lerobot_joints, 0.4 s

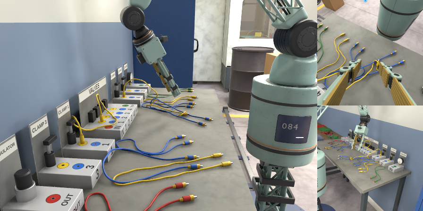R joints 78 37 120 -13 53 -3, 77 -496 972, -28 42 -86, 89 46 -6, 64. Torso joints 155. Camera 1160 -372 1249, -94 -16 -31, -17 99 -1
{"j1.pos": 77.6, "j2.pos": 36.7, "j3.pos": 119.8, "j4.pos": -13.0, "j5.pos": 52.8, "j6.pos": -3.2, "grip.pos": 36, "t1.pos": 155.0}

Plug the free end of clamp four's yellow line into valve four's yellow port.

{"j1.pos": 74.6, "j2.pos": 46.8, "j3.pos": 112.9, "j4.pos": -12.5, "j5.pos": 66.9, "j6.pos": -4.5, "grip.pos": 36, "t1.pos": 155.0}
